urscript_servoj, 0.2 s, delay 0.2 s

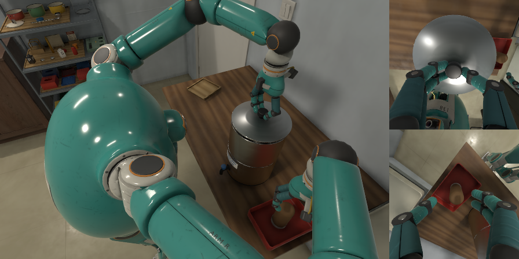R joints 92 96 -78 121 102 -81 -88, 379 -344 186, 0 0 -100, -68 73 0, 66, tips 0 -42 145, 12 41 147, -12 41 147. L joints 127 27 -83 78 -64 90 -13, 426 -84 304, 2 2 -100, 0 -100 -2, 22, tips 0 20 145, 12 -19 147, -12 -18 146. Torso joints 468. Base. Camera 56 -470 770, 24 63 -74, 93 -38 -3
servoj([1.6097, 1.6811, -1.3658, 2.1155, 1.7770, -1.4198, -1.5387]) # right
rq_move(122) # right
set_thumb([0.000, -0.042, 0.145]) # right
set_index([0.012, 0.041, 0.147]) # right
set_middle([-0.012, 0.041, 0.147]) # right
servoj([2.2239, 0.4630, -1.4510, 1.3627, -1.1204, 1.5645, -0.2192]) # left
rq_move(211) # left
set_thumb([0.000, 0.020, 0.145]) # left
set_index([0.012, -0.019, 0.147]) # left
set_middle([-0.012, -0.018, 0.146]) # left
set_torso([0.468])
set_base([0.000, 0.000, 0.0000])

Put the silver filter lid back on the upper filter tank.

rq_move(121) # right
set_middle([-0.012, 0.042, 0.147]) # right
servoj([2.2206, 0.4669, -1.4516, 1.3712, -1.1223, 1.5610, -0.2162]) # left
rq_move(242) # left
set_thumb([0.000, 0.000, 0.136]) # left
set_index([0.012, -0.001, 0.139]) # left
set_middle([-0.012, -0.002, 0.141]) # left
set_base([0.000, 0.000, -0.0001])
